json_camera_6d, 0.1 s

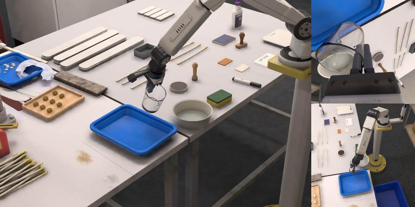R -23 -56 1979, -22 60 77, -55 -73 41, 3. Camera 1160, -2 -85 -53
{"arm": {"position": [-0.023, -0.056, 1.979], "rotation": [-0.805, 0.330, -0.493, -0.550, -0.726, 0.412], "gripper": 0.003}}

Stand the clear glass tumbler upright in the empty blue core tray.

{"arm": {"position": [-0.049, -0.040, 1.965], "rotation": [-0.800, 0.335, -0.499, -0.587, -0.613, 0.530], "gripper": 0.000}}
